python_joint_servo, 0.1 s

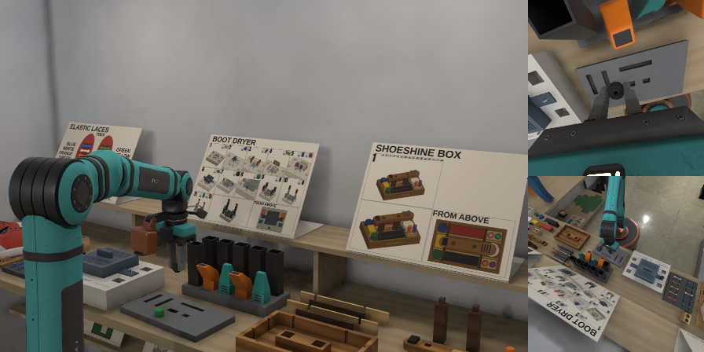R joints -1 -2 107 0 75 -155, 633 5 908, 0 -1 -100, -40 -91 1, 26. Camera -790 -626 1461, 95 25 -19, 26 -97 0
arm.servo_j([-0.011, -0.027, 1.866, -0.007, 1.301, -2.713])
arm.gripper.move(0.026)

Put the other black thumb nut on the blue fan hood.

arm.servo_j([-0.108, 0.010, 1.826, -0.002, 1.298, -2.758])
arm.gripper.move(0.023)
